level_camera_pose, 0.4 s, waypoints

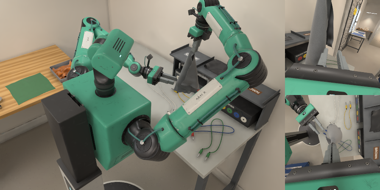R 245 576 1030, -12 99 11, 78 3 63, 2. L 154 755 1026, 92 7 -39, -39 -1 -92, 27. Base. Camera 1891, 0 64 77, 100 0 0
R561644507488599511578503563002 L539689507592507461461499408027 B500500500

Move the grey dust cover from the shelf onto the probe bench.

R561644507488599511578503563000 L555689499594507467467498406027
